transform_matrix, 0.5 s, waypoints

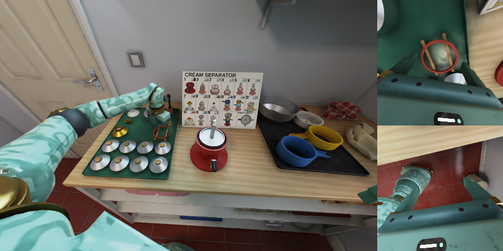R 400 -340 216, 0 0 -100, 37 -93 0, 110. L 527 346 41, 0 0 -100, -18 -98 0, 108. Base. Head 23 43. Camera 146 32 509, 67 28 -68, 39 -92 0
right matrix: 0.930 0.367 -0.004 0.400 0.367 -0.930 -0.002 -0.340 -0.004 0.000 -1.000 0.216; gripper: 0.110
left matrix: 0.984 -0.179 0.000 0.527 -0.179 -0.984 0.000 0.346 0.000 0.000 -1.000 0.041; gripper: 0.108
base: 0.000 0.000 0.000
head: 0.396 0.751

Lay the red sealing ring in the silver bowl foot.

right matrix: 0.930 0.368 -0.002 0.399 0.368 -0.930 -0.002 -0.340 -0.003 0.001 -1.000 0.216
left matrix: 0.982 -0.189 0.011 0.527 -0.188 -0.982 -0.006 0.346 0.012 0.004 -1.000 0.029
base: 0.000 0.000 -0.001
